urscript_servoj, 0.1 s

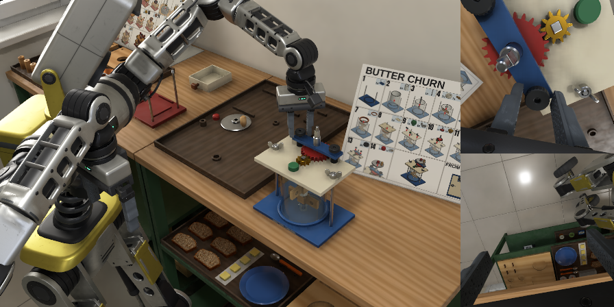R joints 117 56 -69 130 -49 111 -162, 250 -198 331, 0 0 -100, -91 41 0, 110. L joints -41 136 33 93 123 -73 141, 463 312 209, -1 0 -100, -92 -40 1, 33. Torso joints 436. Base. Camera 756 -806 970, -33 75 -58, 93 35 -7
servoj([2.0377, 0.9856, -1.2119, 2.2676, -0.8492, 1.9316, -2.8244]) # right
rq_move(0) # right
servoj([-0.7229, 2.3662, 0.5795, 1.6305, 2.1493, -1.2737, 2.4537]) # left
rq_move(179) # left
set_torso([0.436])
set_base([0.000, 0.000, 0.0000])

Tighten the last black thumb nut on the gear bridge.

servoj([-0.7204, 2.3659, 0.5786, 1.6332, 2.1488, -1.2733, 2.4532]) # left
rq_move(180) # left
set_base([0.000, 0.000, 0.0003])
